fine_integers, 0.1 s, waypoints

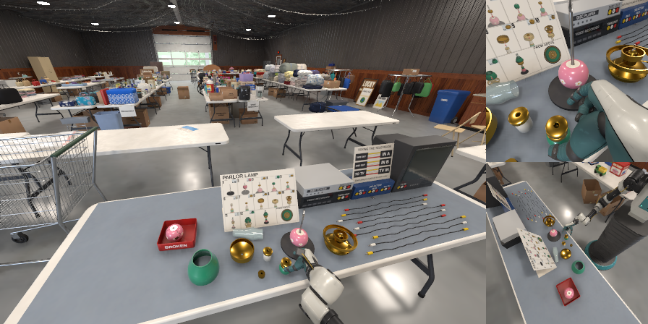R 433 -410 825, 56 32 -77, 49 -87 0, 48, tips 15 4 125, 15 91 125, 6 43 74, -10 40 66, -21 39 60. Base. Camera 79 -42 1530, 81 -35 -47, -40 -92 0
43281,-40983,82464,-27076,-7094,-9868,4823,1531,419,12462,1531,9137,12538,587,4346,7439,-1014,4039,6589,-2108,3928,5971,0,0,0

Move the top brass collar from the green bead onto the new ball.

44413,-40383,80464,-27027,-7066,-9921,3803,1531,1024,12459,1532,8405,12581,586,4345,7383,-1018,4038,6532,-2090,3900,6058,-34,-4,-9
